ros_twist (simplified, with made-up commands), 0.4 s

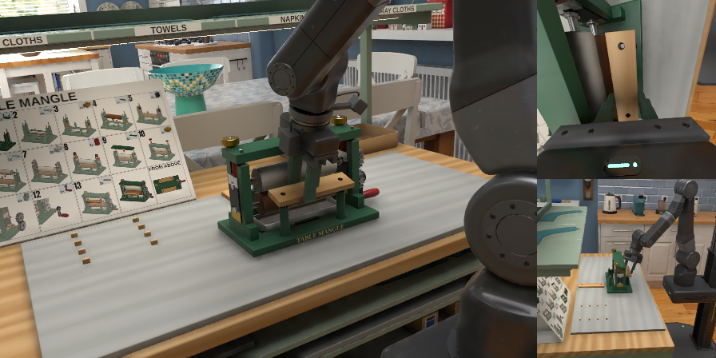R 453 50 890, 27 0 -96, -96 0 -27, 39. Base. Camera -240 480 1184, 84 -44 -32, -49 -87 -7

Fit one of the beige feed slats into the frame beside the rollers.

twist: {linear: {x: -0.003, y: 0.000, z: -0.007}, angular: {x: 0.00, y: 0.00, z: 0.00}}
gripper: {position: 0.033}
cmd_vel: {linear: {x: 0.000, y: 0.000}, angular: {z: 0.000}}
